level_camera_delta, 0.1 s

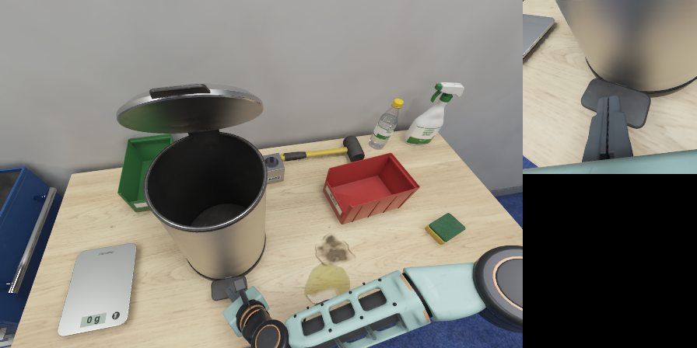R -86 688 155, -50 62 60, 77 0 64, 0. Camera 749, 0 80 60, 100 0 0

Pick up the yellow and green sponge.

R511480486500500500501
